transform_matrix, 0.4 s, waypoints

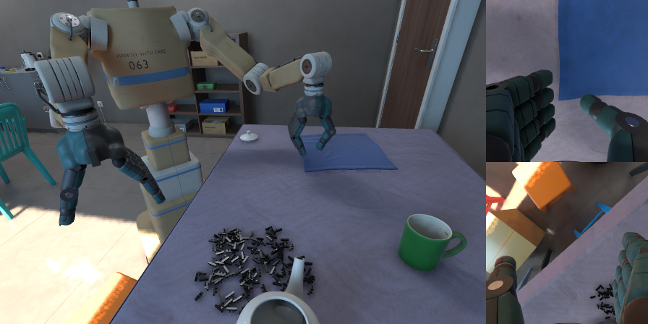R 646 -262 156, 0 0 -100, 0 100 0, 156, tips 0 -96 181, 43 93 184, 14 93 184, -14 93 184, -43 93 184. L 617 381 95, 1 -1 -100, 57 82 0, 40, tips 0 35 181, 43 -31 183, 14 -31 183, -14 -31 183, -43 -31 183. Camera 1206 -224 490, -77 42 -49, 51 86 -7
right matrix: -1.000 0.003 0.001 0.646 0.003 1.000 -0.002 -0.262 -0.001 -0.002 -1.000 0.156; gripper: 0.156; thumb: 0.000 -0.096 0.181; index: 0.043 0.093 0.184; middle: 0.014 0.093 0.184; ring: -0.014 0.093 0.184; little: -0.043 0.093 0.184
left matrix: -0.822 0.570 0.007 0.617 0.570 0.822 -0.005 0.381 -0.009 -0.001 -1.000 0.095; gripper: 0.040; thumb: 0.000 0.035 0.181; index: 0.043 -0.031 0.183; middle: 0.014 -0.031 0.183; ring: -0.014 -0.031 0.183; little: -0.043 -0.031 0.183

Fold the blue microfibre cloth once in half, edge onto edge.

right matrix: -1.000 0.003 -0.001 0.646 0.003 1.000 -0.002 -0.262 0.001 -0.002 -1.000 0.154
left matrix: -0.772 0.635 -0.012 0.623 0.635 0.772 -0.022 0.391 -0.005 -0.025 -1.000 0.031; thumb: 0.000 0.035 0.180; index: 0.043 -0.031 0.184; middle: 0.014 -0.031 0.184; ring: -0.014 -0.031 0.184; little: -0.043 -0.031 0.184
